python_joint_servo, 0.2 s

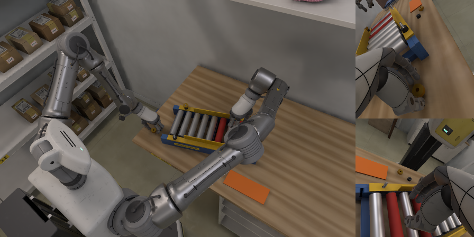R joints 94 44 -111 41 -38 110 29, 665 -265 156, 0 0 -100, -94 34 0, 36, tips 14 24 134, 25 77 135, 7 76 135, -11 43 71. L joints 121 46 -147 133 136 16 -34, 485 140 21, 0 0 -100, -31 95 0, 37, tips 14 -24 134, 25 -78 135, 7 -77 135, -11 -43 71. Torso joints 630. Base. Camera 59 -505 1103, 41 43 -80, 59 -80 -12
right.servo_j([1.643, 0.773, -1.933, 0.714, -0.672, 1.922, 0.512])
right.gripper.move(0.036)
right.move_thumb(0.014, 0.024, 0.134)
right.move_index(0.025, 0.077, 0.135)
right.move_middle(0.007, 0.076, 0.135)
right.move_ring(-0.011, 0.043, 0.071)
left.servo_j([2.118, 0.798, -2.570, 2.315, 2.367, 0.282, -0.592])
left.gripper.move(0.037)
left.move_thumb(0.014, -0.024, 0.134)
left.move_index(0.025, -0.078, 0.135)
left.move_middle(0.007, -0.077, 0.135)
left.move_ring(-0.011, -0.043, 0.071)
torso.move(0.630)
base.move(0.000, 0.000, 0.000)

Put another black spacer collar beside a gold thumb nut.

right.servo_j([1.644, 0.774, -1.932, 0.715, -0.672, 1.922, 0.513])
right.move_index(0.026, 0.077, 0.135)
right.move_ring(-0.011, 0.043, 0.070)
left.servo_j([2.131, 0.807, -2.569, 2.320, 2.364, 0.271, -0.586])
left.move_thumb(0.014, -0.023, 0.134)
left.move_ring(-0.011, -0.044, 0.070)
